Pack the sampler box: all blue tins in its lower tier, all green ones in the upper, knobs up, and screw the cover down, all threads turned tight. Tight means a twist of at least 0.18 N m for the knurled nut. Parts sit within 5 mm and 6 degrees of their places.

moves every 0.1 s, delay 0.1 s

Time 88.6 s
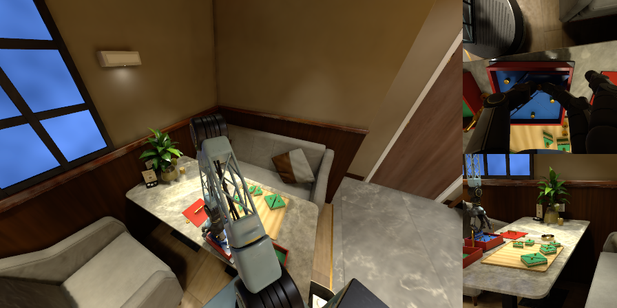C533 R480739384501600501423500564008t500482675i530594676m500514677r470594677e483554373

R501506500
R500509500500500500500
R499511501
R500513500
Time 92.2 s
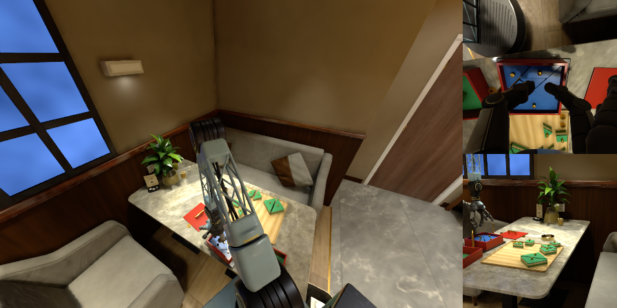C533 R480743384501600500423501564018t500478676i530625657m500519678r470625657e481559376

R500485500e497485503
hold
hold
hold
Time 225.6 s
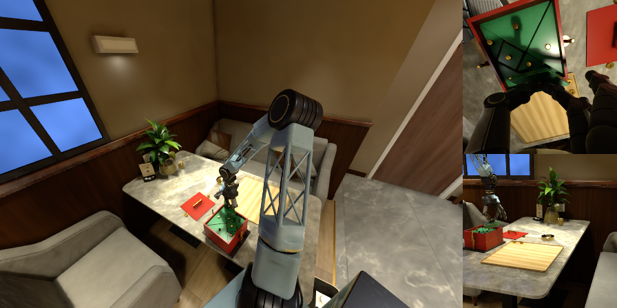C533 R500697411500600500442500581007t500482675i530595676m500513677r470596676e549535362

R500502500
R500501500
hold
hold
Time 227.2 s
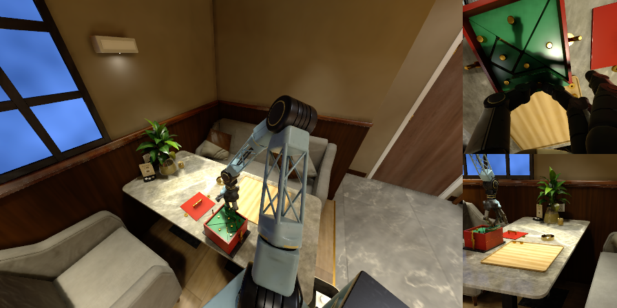C533 R500704412499600498441501581007t500482675i530595676m500513677r470596676e549540367

hold
hold
R500503500
R500507500499501500500
R500510500
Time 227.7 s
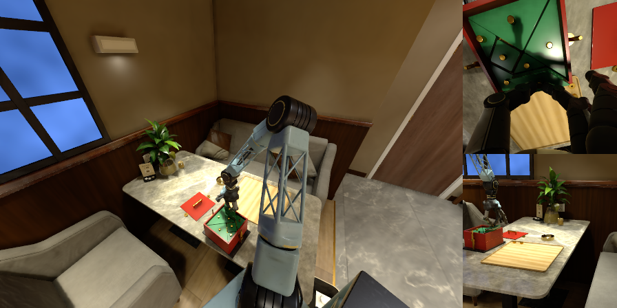C533 R500705412499600499441501581007t500482675i530595676m500513677r470596676e549540368

R500511500
R500512500
R500514500
R500513500e500509508
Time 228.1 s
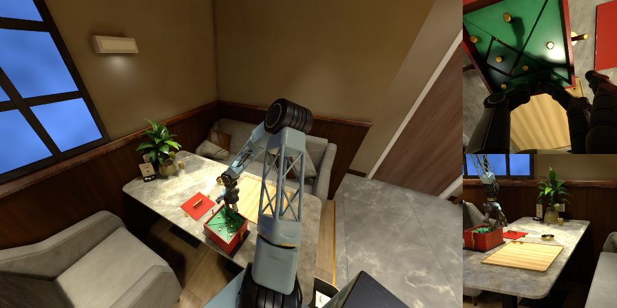C533 R500709412499600497442502581007t500482675i530595676m500513677r470596676e548543371

R500509499e501507506
R501505499e500503503
R500503500e498501502
hold
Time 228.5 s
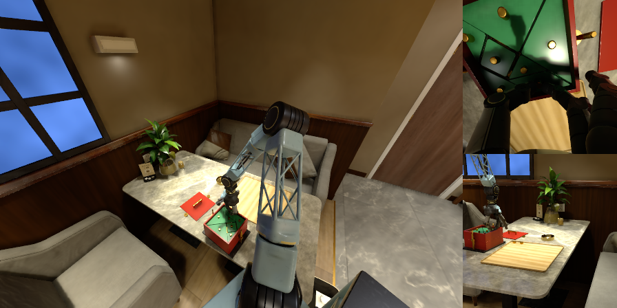C533 R500713412499600497441501581007t500483675i530595676m500513677r470596676e547546374

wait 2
Rt500504499m500494498
R500500500t500499500m500499500
Rm500501500
R500500499t500499500
Rt500499500m500501500
R500499499t500499500i500502499m500502500r500502499
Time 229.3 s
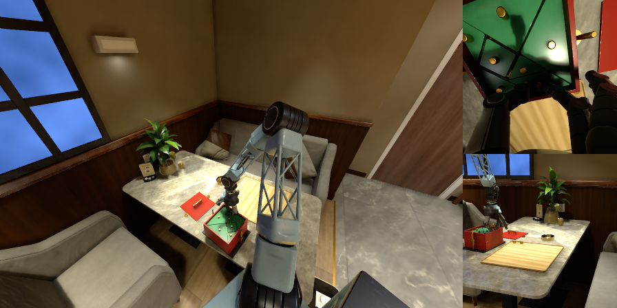C533 R500714412499600498441501581010t500481675i530595676m500515677r470596676e547546374

R500497500t500498500
R500495500
R500493500t500499500i500510495m500502500r500510495
R499493500i500515492m500502500r500516491
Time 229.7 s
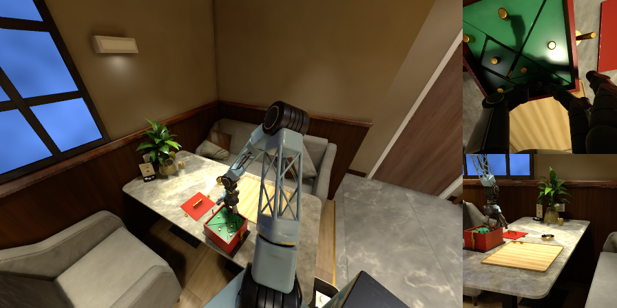C533 R500713412499600498441501581013t500480675i530596675m500516677r470597675e547545373

R499495500i500521488m500502500r500516490
Ri500517488r500516489
Rt500499500i500512491m500501500r500513490
Ri500506495m500501501r500509493
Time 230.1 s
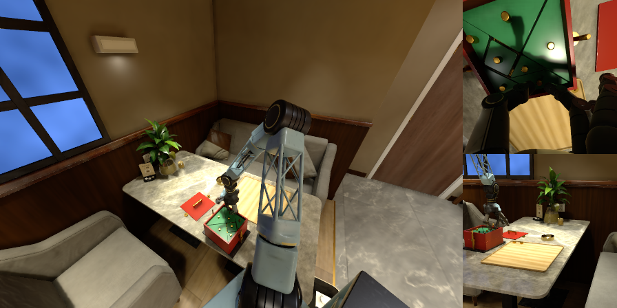C533 R500710412499600498441501581016t500479675i530618663m500518677r470615665e548544372

Ri500503497r500505496
R500495500i500505496e502496500
R500488500i500505496r500501499e502488500
R500480500i500505496e501480499
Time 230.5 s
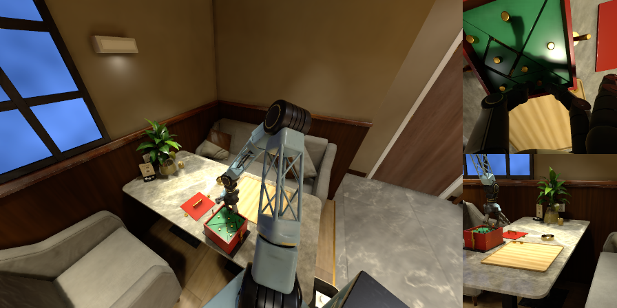C533 R500710412499600498441501581018t500478675i530619662m500519678r470625657e548544372

R500474500i500504497e501476497
R500474500r500502498e501476497
R500476500e501477498
R500480500e500480501
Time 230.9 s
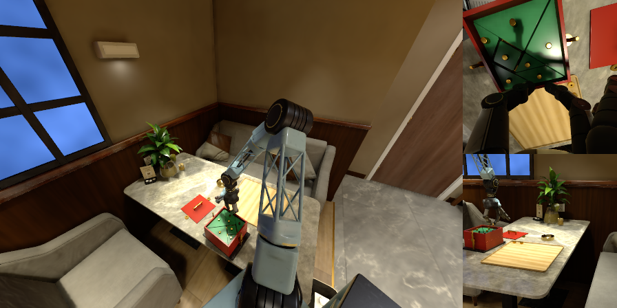C533 R500709412499600498441501581018t500478675i530624658m500519678r470622659e549543371

R500480500e500479501
R500479499e500479501
R500481500e499480502
R500488500e499486504
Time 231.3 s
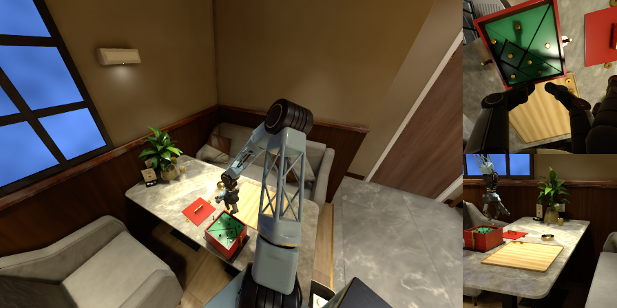C533 R500709412499600498441501581018t500478675i530625657m500519678r470622659e549543371

Re499494503
hold
hold
hold
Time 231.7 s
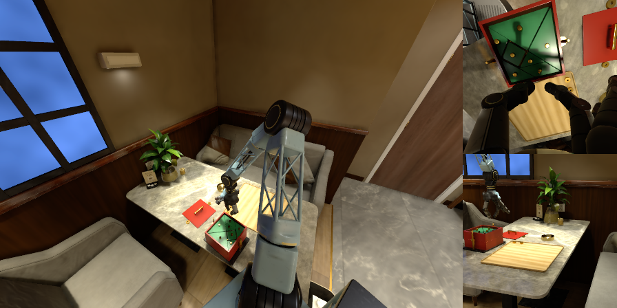C533 R500711412499600497442501581018t500478675i530625657m500519678r470622659e548544372

R500500500
Rt500497502i500498501m500504501r500502498
Rt500480507i500491508m500520505r500495504
Rt500459507i500479515m500538505r500486510
Rt500442501i500474517m500558500r500477514
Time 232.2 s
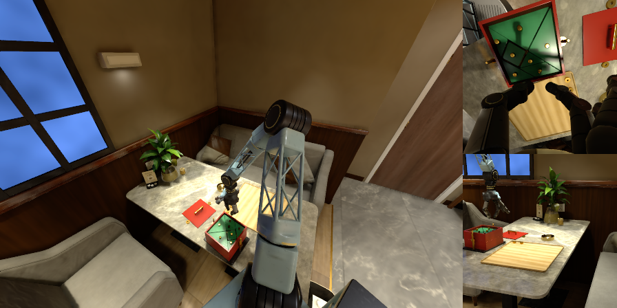C533 R500711412499600498442501581028t500474678i530622659m500525680r470620661e548544372

Rt500445495i500478513m500547498r500482511
Rt500463493i500484508m500534494
Rt500482494i500491504m500516495r500491503
Rt500493497
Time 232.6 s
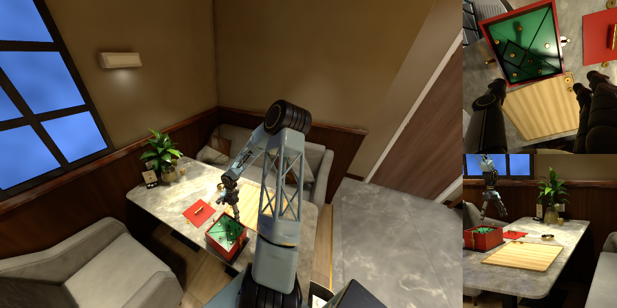C533 R500711412499600498441501581146t500414679i530595676m500583681r470598676e548544372

Rt500497498
R496501502501499500500t500501499i500496500m500498500r500495500
R490504506502499499500t500506499i500493500m500493500r500493500
R477510513502497499500t500509500i500491500m500490500r500491500
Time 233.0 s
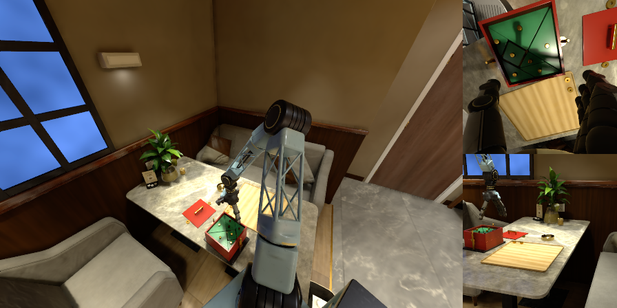C533 R500711412499600498441501581152t500409676i530589678m500590678r470589678e548544372

R462517521501496499500t500510500i500490500m500490500r500490500
R451523528501494499500t500509500i500490500m500490500r500490500
R444525532501493500500t500508500i500490500m500490500r500490500e467537532
R441524533501493500500t500507499i500490499m500489499r500490499e469540531
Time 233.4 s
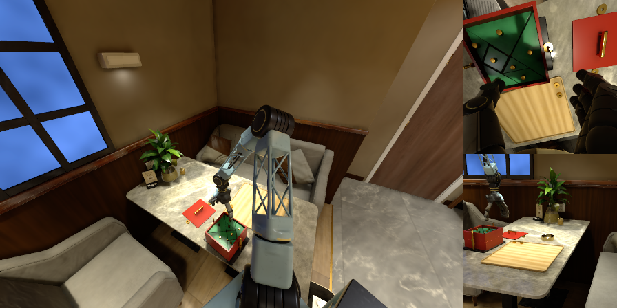C533 R486717420500600499437501578133t500420677i530577679m500577679r470576678e537551381

R441524534501493500500t500506499i500490499m500489499r500489499
R441525533501493500500t500506499i500489500m500489500r500489500
R440525532501493501500t500507499i500490500m500490500r500489500
R442525531501493501500t500508499i500489500m500489500r500489500e466545520
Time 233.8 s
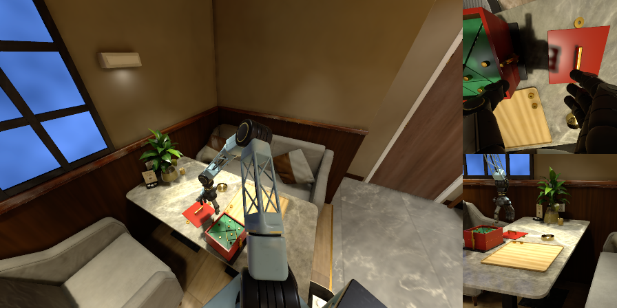C533 R465726432501600499430501572115t500427676i530566678m500565678r470565677e523569393

R444526531501493501500t500509500i500489500m500489500r500488500e466548518
R454527526501494500500t500510500i500488500m500488500r500488500e469544513
R469526518502496500500t500510500i500488500m500488500r500488500e476535509
R485521510502498501500t500511500i500488500m500488500r500488500e487522505
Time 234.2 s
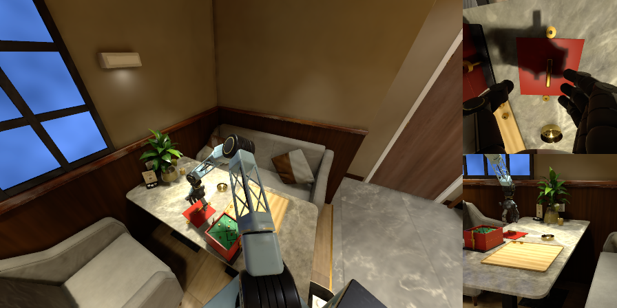C533 R439739445501600498423502564090t500437676i530551678m500550678r470550678e509589400

R495513505t500510500i500488500m500488500r500488500
R499506502t500510500i500488500m500488500r500488500
R500502501t500511500i500488500m500488500r500489500
Rt500512500i500490500m500490500r500490500
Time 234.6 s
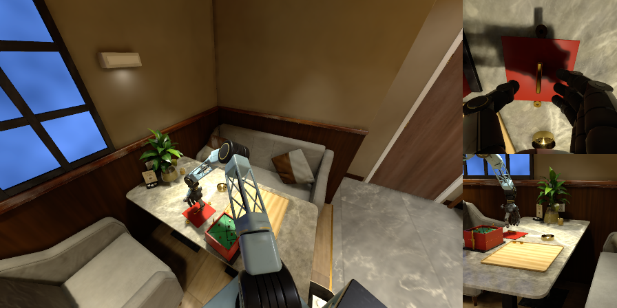C533 R435745448500600500422501562064t500448676i530537678m500536678r470536678e505596402

Rt500512500i500495500m500495500r500496500
Rt500512500i500496500m500497500r500497500
Rt500512500i500498500
Rt500501500i500499500r500499500
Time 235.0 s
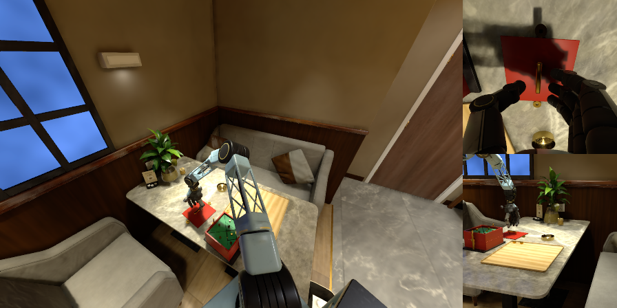C533 R435745448500600500422500562042t500461676i530528678m500527678r470527678e505596402

R500500500t500502500i500497500m500497500r500497500
Rt500502500i500499500m500499500r500499500
Rt500505500m500501500
R500502499t500505500i500499500m500499500r500499500
R500511499t500505500i500498500m500498500r500498500
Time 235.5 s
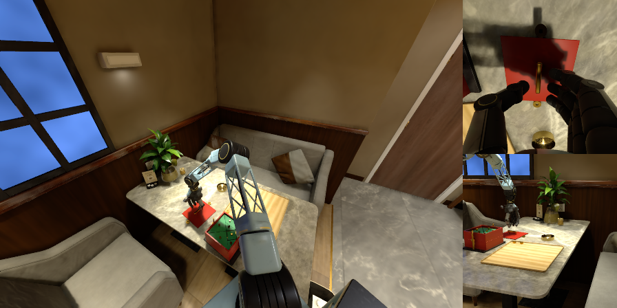C533 R435745448500600500422500562034t500468676i530525678m500525678r470525678e505596402

R501520498t500505500
R501523498t500501500i500499500m500499500r500500501
R500520499t500507498i500496499m500496499r500497499
R500516500t500502500i500499500m500499500r500499500
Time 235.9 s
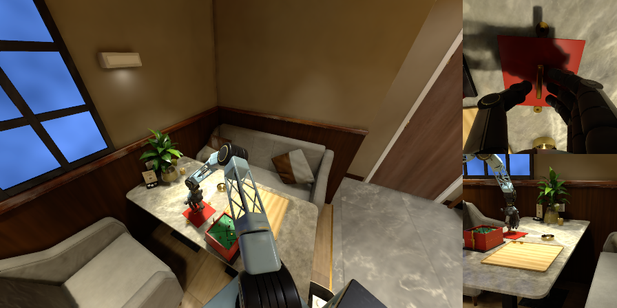C533 R436752447500600500422500562028t500473676i530523678m500524678r470524678e504600403

R501514500t500504499i500498500m500498500r500498500
R501510500t500499501m500500501r500500501
R500505500t500502500i500496500m500496500r500496500
R500502500t500503501i500496500m500495500r500495500
